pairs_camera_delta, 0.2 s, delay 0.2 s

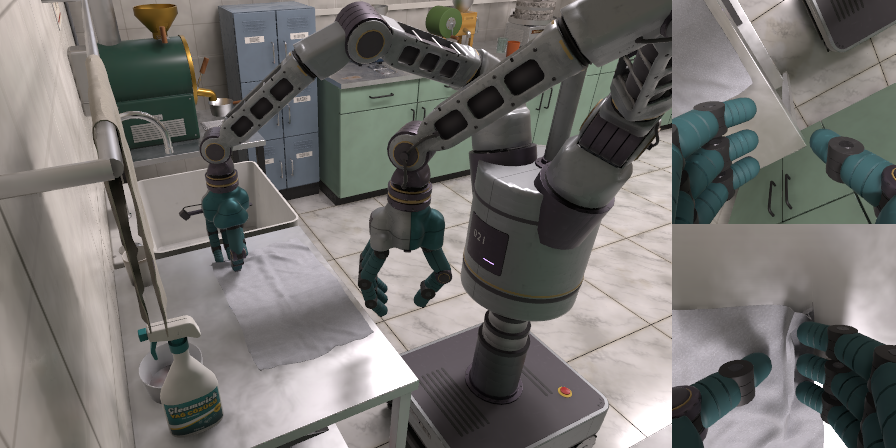R -297 97 1392, 1 85 53, -43 -48 77, 26, tips 0 -28 232, 37 26 235, 0 26 234, -37 26 234. L 143 156 1053, 1 85 52, 100 4 -8, 56, tips 0 43 231, 37 -41 235, 0 -41 234, -37 -41 235. Camera 1695, 0 -86 -52

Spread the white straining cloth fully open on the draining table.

R: position x=+0 y=+7 z=+4 rotation rx=-0.1 ry=-0.1 rz=+0.2 grip=+1 thumb thumb_x=+0 thumb_y=+0 thumb_z=+0 index index_x=+0 index_y=+0 index_z=+0 middle middle_x=+0 middle_y=+0 middle_z=+0 ring ring_x=+0 ring_y=+0 ring_z=+0 | L: position x=+0 y=+0 z=+0 thumb thumb_x=+0 thumb_y=+0 thumb_z=+0 index index_x=+0 index_y=+0 index_z=+0 middle middle_x=+0 middle_y=+0 middle_z=+0 ring ring_x=+0 ring_y=+0 ring_z=+0
